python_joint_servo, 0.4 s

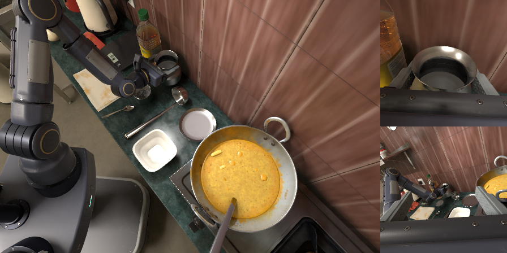R joints -7 -7 -9 123 72 69 84, 348 -61 427, 21 97 -7, 92 -22 -33, 110. L joints 83 39 35 122 -1 -67 147, 377 609 112, 59 76 -26, 79 -61 0, 87. Torso joints 530. Camera 520 28 841, -4 39 -92, 100 8 0
right.servo_j([-0.131, -0.121, -0.160, 2.149, 1.255, 1.211, 1.466])
right.gripper.move(0.110)
left.servo_j([1.441, 0.682, 0.605, 2.137, -0.021, -1.170, 2.572])
left.gripper.move(0.087)
torso.move(0.530)

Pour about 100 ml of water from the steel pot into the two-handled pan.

right.servo_j([-0.130, -0.121, -0.161, 2.149, 1.254, 1.212, 1.466])
left.servo_j([1.447, 0.640, 0.618, 2.151, 0.000, -1.145, 2.579])
left.gripper.move(0.076)
